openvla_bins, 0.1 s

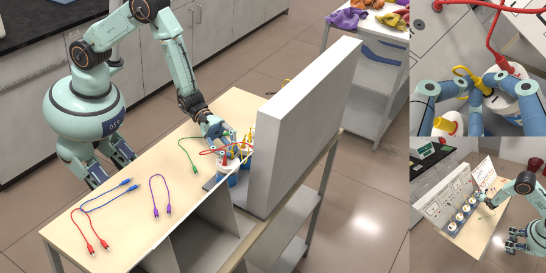R 88 49 1353, 54 68 -49, -46 73 51, 8, tips 0 -12 144, 14 7 145, -7 0 141. Base. Camera 984, 2 -79 -61

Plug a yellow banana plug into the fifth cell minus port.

128 129 129 128 128 128 0 128 128 128 128 128 128 128 128 128 128 128 128
